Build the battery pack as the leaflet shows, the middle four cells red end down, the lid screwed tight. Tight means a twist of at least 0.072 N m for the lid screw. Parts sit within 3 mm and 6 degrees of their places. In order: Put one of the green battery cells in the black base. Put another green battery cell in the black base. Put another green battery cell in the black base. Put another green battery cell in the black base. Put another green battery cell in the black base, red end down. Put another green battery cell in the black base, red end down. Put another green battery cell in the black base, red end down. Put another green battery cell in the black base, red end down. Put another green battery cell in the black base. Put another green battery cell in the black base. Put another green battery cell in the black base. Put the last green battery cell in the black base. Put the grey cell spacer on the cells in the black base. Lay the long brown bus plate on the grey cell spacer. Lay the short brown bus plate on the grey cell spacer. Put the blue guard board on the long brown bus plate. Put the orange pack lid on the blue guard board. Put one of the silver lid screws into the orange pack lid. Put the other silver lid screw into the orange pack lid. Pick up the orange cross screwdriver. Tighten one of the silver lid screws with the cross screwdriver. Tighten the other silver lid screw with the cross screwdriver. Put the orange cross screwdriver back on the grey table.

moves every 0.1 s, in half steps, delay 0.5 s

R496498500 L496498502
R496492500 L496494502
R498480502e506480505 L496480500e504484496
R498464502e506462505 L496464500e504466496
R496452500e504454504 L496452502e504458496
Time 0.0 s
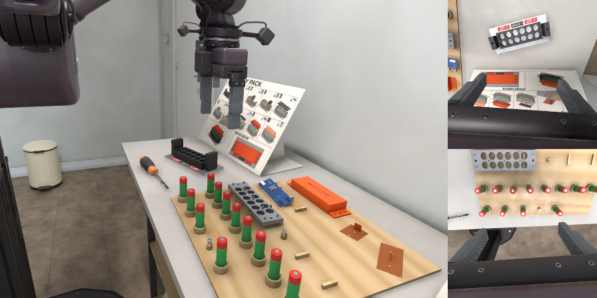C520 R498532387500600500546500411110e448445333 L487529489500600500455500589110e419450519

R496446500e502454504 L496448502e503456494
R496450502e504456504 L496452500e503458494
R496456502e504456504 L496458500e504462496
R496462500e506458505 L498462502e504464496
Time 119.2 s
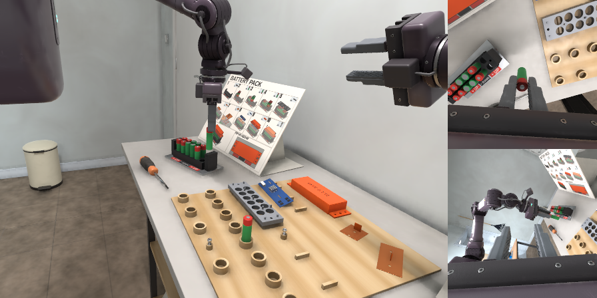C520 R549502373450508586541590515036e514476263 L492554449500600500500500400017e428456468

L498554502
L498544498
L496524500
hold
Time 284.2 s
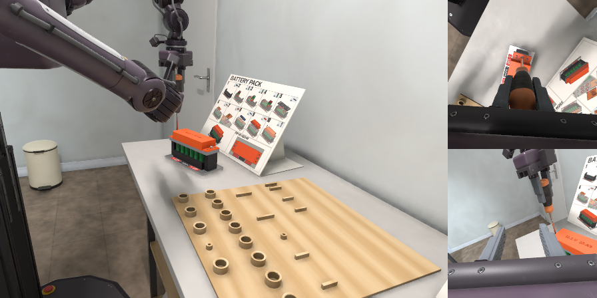C520 R455531449475509596594526522052e429483327 L462538495501600501555499583029e417444549

L496504502500612500500e497482494
L496504502500614500500
L496504502500616500500e497478488
L496504502500616500500
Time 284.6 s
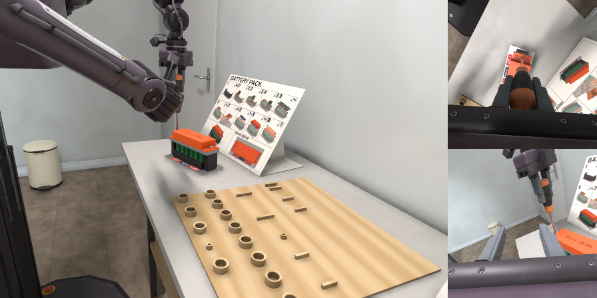C520 R455531449475509596594526522052e429483327 L462538495501600501560499580029e417444549

L496504502500616500500
L496504502500616500500e500480484
L496504502500614500500
L496504502500614500500
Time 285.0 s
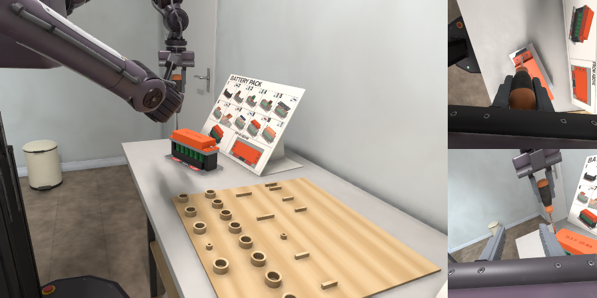C520 R455531449475509596594526522052e429483328 L462538495501600500600499509029e416440548

L496504502500616500500e505496492
L496504502500616500500
L496504502500616500500e504504498
L496504502500616500500
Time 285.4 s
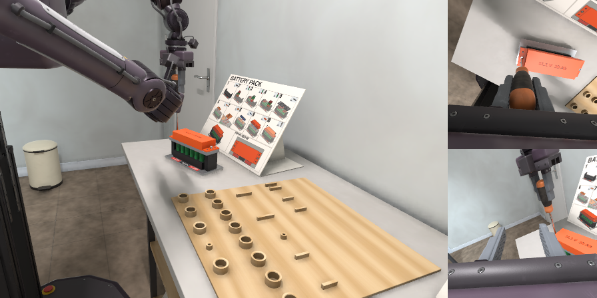C520 R455531449475509596594526522052e429483328 L462538495501600499571499430029e415435545

L496504504500614500500e506508499
L496504504500614500500
L496504504500614500500e506504497
L496504502500616500500
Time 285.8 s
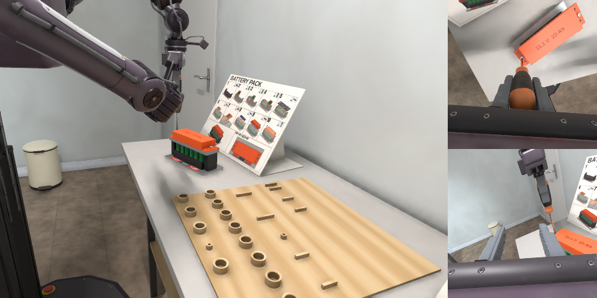C520 R455531449475509596594526522052e430483328 L462538495500600499493499400029e415432543

L496504502500616500500e506506497
L498504502502614500500
L498504504500614500500
L498502504500606500500
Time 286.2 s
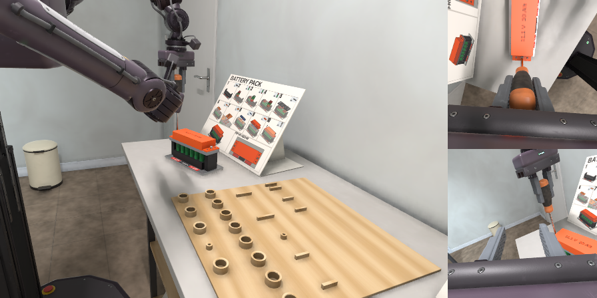C520 R455531449475509596594526522052e429483328 L462538495500600499420500440029e415432543

L496498502500554500500
L496494502500498500500
L498492502500472500500
L496494502500460500500
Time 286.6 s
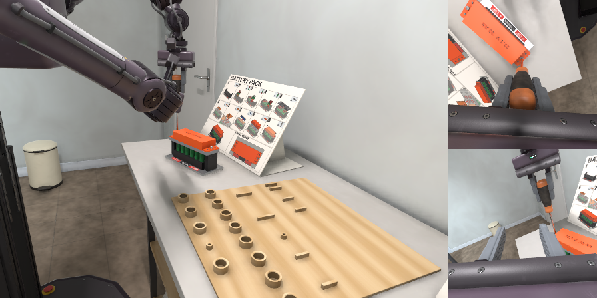C520 R455531449475509596594526522052e430483328 L462538495500600500402500522029e415432542

L496498502500430500500
L498500502500400500500
L498500502500386500500
L498500502500384500500
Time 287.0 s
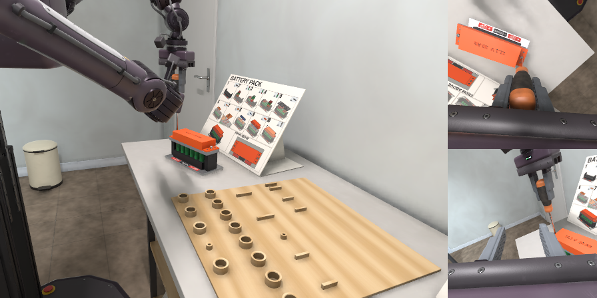C520 R455531449475509596594526522052e429483328 L462538495500600500412500547029e414429541

L498498500500384500500
L496498500500382498500e505524511
L496498500500382498500
L496498502500384500500e503516506
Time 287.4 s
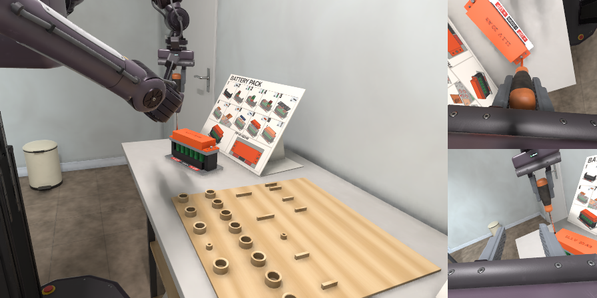C520 R455531449475509596594526522052e429483327 L462537495499600500401499489029e415433543

L498498502500384500500e502508504
L498500502500382500500
L498500502500382500500e505520509
L498500502500384500500
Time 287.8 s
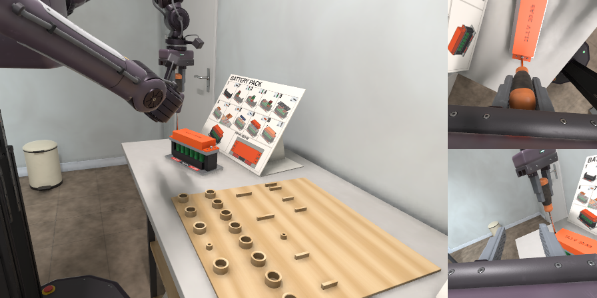C520 R455531449475509596594526522052e429483327 L462538495500600500447500415029e416439547

L498498502500384500500e502502500
L496498502500384500500e500496498
L496498500500382498500e502502498
L496500500500382500500e502496496
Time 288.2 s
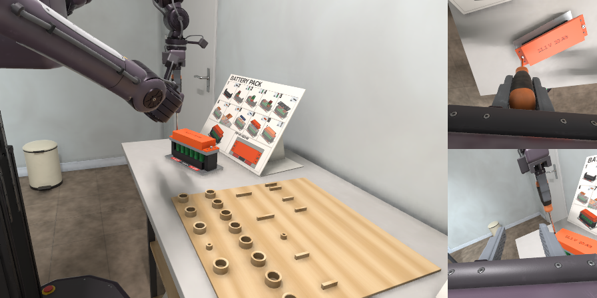C520 R455531449475509596594526522052e429483327 L462538495500600500533500406029e416442549

L498498502500382500500
L498498502500384500500e502498498
L496500502498384500500e500494496
L498498502498382500500
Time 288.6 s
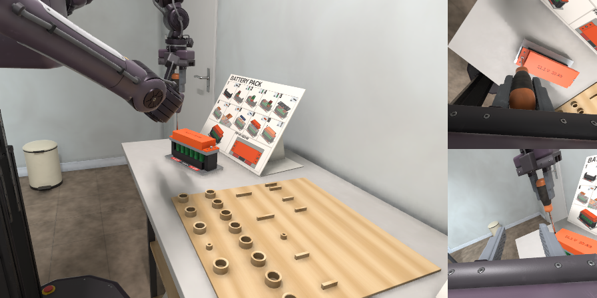C520 R455531449475509596594526522052e429483327 L462537496501600500594499466029e416444550

L496502502500382500500e507504495
L496508502500398500500e507498491
L498506502500482500500e503494492
L498506502500560500500
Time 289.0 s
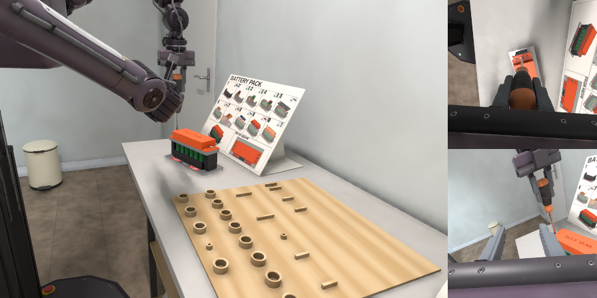C520 R455531449475509596594526522052e429483327 L462538495501600501585499552029e417444549

L498506502500560500500
hold
hold
L496504502
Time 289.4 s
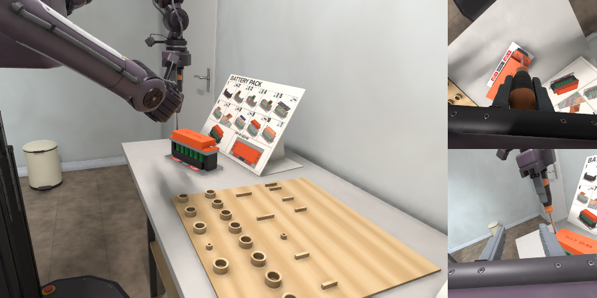C520 R455531449475509596594526522052e429483327 L462538495501600501527499596029e417444549

L496504502500504500500
L496504502500520500500
L496504502500536500500
L496504502500542500500e500492496
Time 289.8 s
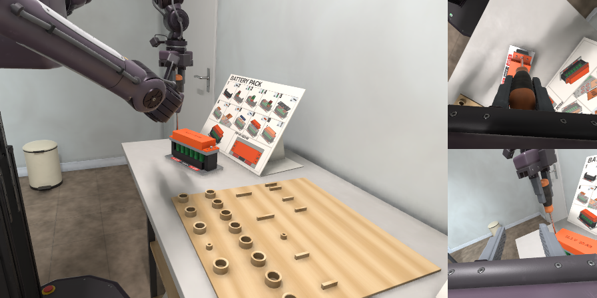C520 R455531449475509596594526522052e429483327 L462538495500600501556499583029e417442548

L496504502500544500500
L498504502500544500500
L498504502500542500500
L496504502500526500500
hold
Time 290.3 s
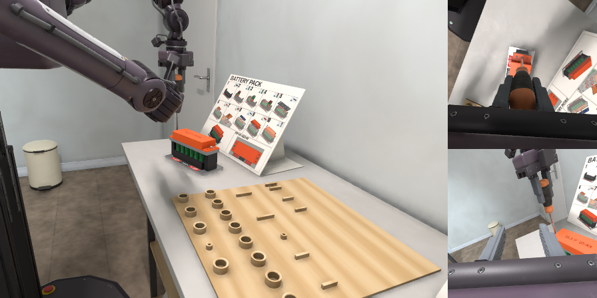C520 R455531449475509596594526522052e429483327 L462538495501600501566499575029e417442548

hold
hold
L498504502500550500500e501490492
L498504502500596500500
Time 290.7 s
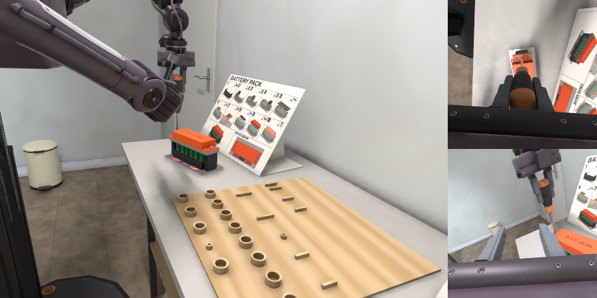C520 R455531449475509596594526522052e429483327 L462538495501600501586499550029e416440547

L496504502500612500500e499480486
L496504502500614500500
L496504502500614500500e500478484
L496504502500614500500
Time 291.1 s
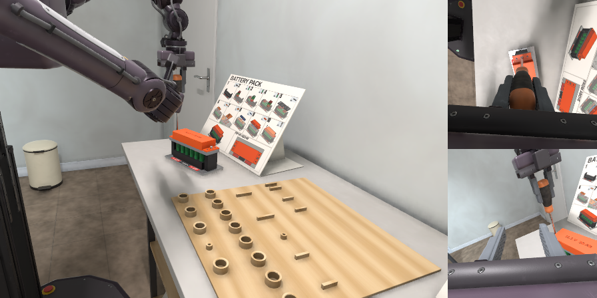C520 R455531449475509596594526522052e429483327 L462538495501600501590499543029e416440547

L496504502500614500500e503498494
L496504502500614500500
L496504502500614500500e504506500
L496504502500614500500
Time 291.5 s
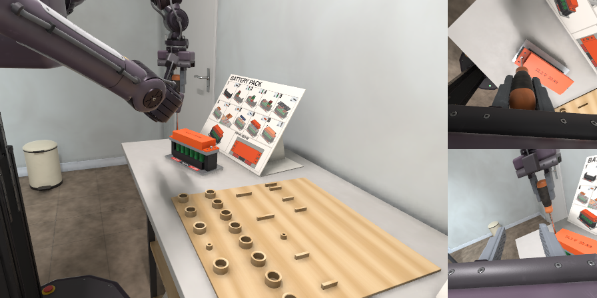C520 R455531449475509596594526522052e429483328 L462538495501600500593499462029e415435545

L496504502500612500500e506508501
L496504502500612500500
L496504504500614500500e506508499
L496504504500614500500
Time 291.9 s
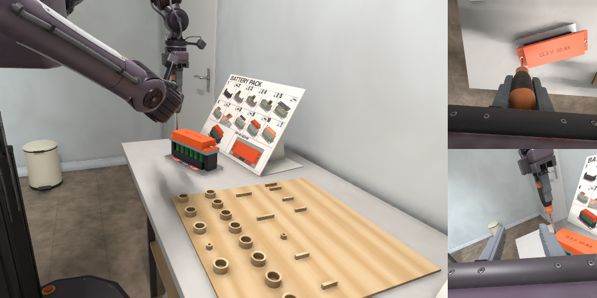C520 R455531449475509596594526522052e430483328 L462538495501600499532499405029e415432543

L496504504500614500500e506506497
L496504502502614500500
L498504502502614500500e507502493
L498504504500612500500e506508499
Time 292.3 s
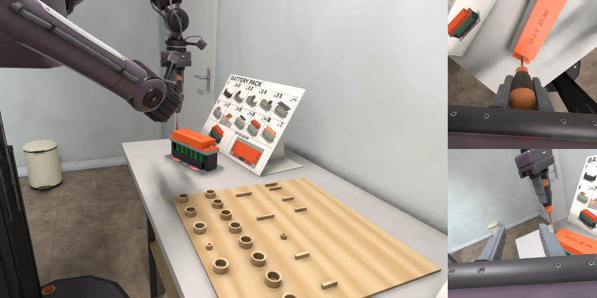C520 R455531449475509596594526522052e429483328 L462538495500600499450499413029e415432543

L498504504500612500500
L496504504500604500500
L496498502502554500500
L496494502502502500500
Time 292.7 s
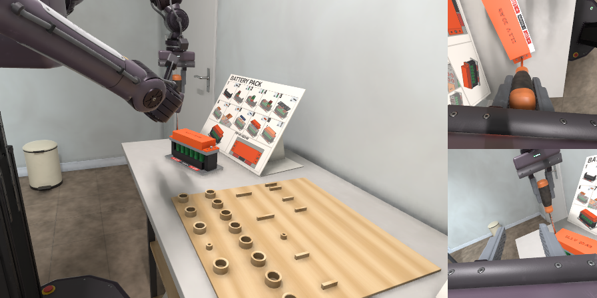C520 R455531449475509596594526522052e429483328 L462538495500600500402500481029e415432542

L498498502500502500500
hold
hold
hold
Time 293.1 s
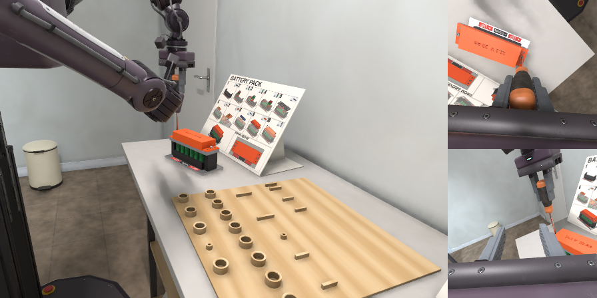C520 R455531449475509596594526522052e430483328 L462538495500600500415500552029e415431541

L498500502500500500500
hold
L498498502500494500500
L498494502502488500500
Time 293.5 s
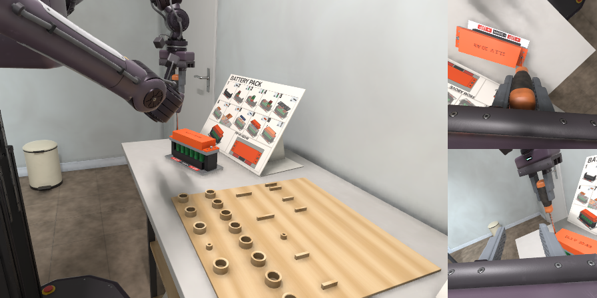C520 R455531449475509596594526522052e429483327 L462538495500600500415500553029e415430541

L498494502502500500500
L498496500500518500500
L496498500500488500500
L496498502500434500500
L498498504500400500500
